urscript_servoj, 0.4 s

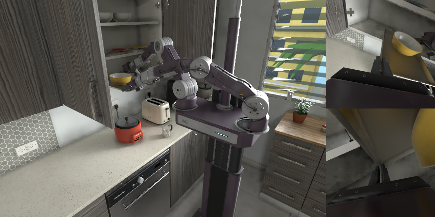R joints 102 36 87 -91 -27 95, 43 -822 1431, 29 -82 -49, 94 14 31, 8. L joints -73 53 58 56 11 126, 225 -525 1431, 10 -89 -45, -98 -15 9, 8. Torso joints 992. Camera 899 398 1802, -68 -61 -41, -66 75 -2
servoj([1.7858, 0.6247, 1.5197, -1.5920, -0.4727, 1.6631]) # right
rq_move(238) # right
servoj([-1.2804, 0.9186, 1.0085, 0.9722, 0.2001, 2.1970]) # left
rq_move(235) # left
set_torso([0.992])

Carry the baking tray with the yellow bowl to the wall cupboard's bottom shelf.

servoj([1.8448, 0.7196, 1.3525, -1.7216, -0.5140, 1.7865]) # right
rq_move(255) # right
servoj([-1.3454, 1.0114, 0.8255, 0.5422, 0.2337, 2.6494]) # left
rq_move(255) # left
